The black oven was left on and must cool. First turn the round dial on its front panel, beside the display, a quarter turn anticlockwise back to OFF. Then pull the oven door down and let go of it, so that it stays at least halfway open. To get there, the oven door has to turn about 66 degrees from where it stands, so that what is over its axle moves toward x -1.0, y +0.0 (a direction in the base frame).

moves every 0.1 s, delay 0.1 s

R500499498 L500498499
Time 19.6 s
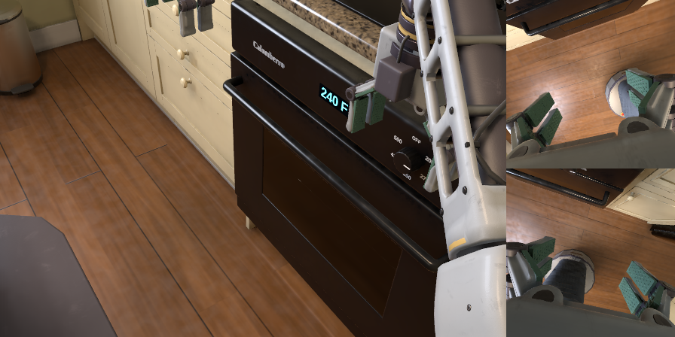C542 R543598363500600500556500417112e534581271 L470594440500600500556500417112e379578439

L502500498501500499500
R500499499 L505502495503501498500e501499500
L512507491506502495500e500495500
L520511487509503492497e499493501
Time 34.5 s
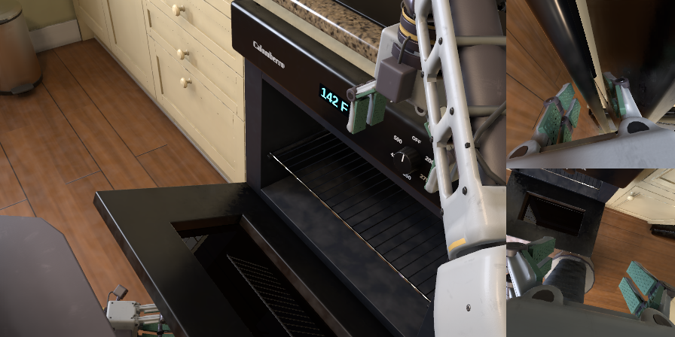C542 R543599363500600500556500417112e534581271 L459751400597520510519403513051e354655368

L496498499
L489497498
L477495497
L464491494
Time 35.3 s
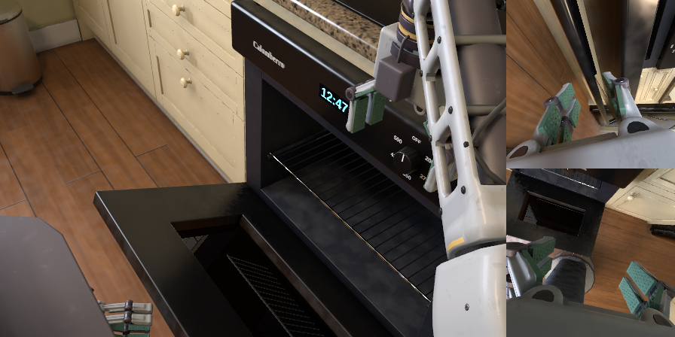C542 R543598363500600500556500417112e534581272 L439747397597522510520403513051e337648367

L468480498500500499540
L480484498500500499540
L491488499501500499528
L497494498
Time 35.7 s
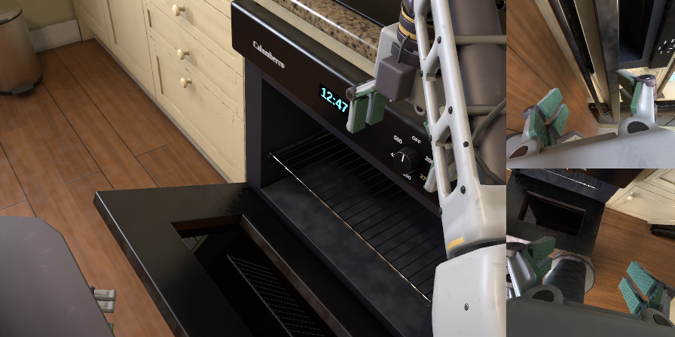C542 R543598363500600500556500417112e534581272 L425739397597521510520403513091e324640366

hold
hold
L500498500
hold
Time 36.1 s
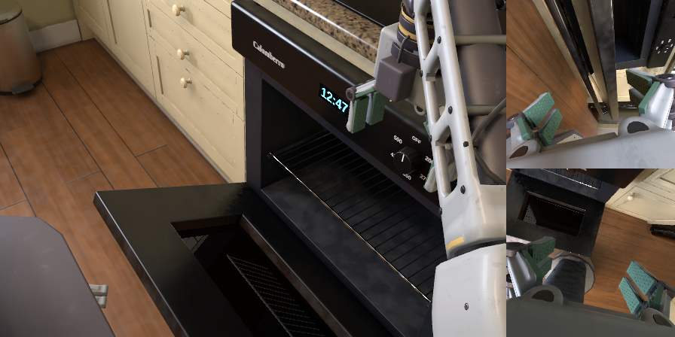C542 R543598363500600500556500417112e534581272 L424738396597521510519403513112e323639366

hold
hold
hold
hold
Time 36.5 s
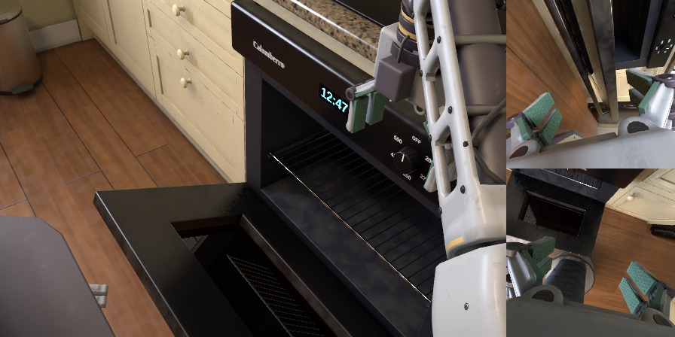C542 R543598363500600500556500417112e534581272 L424738396597521510519403513112e323639366

hold
hold
hold
hold
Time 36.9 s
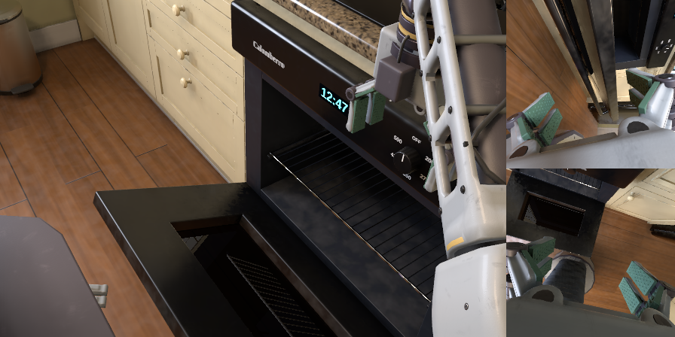C542 R543598363500600500556500417112e534581272 L424738396597521510519403513112e323639366

done
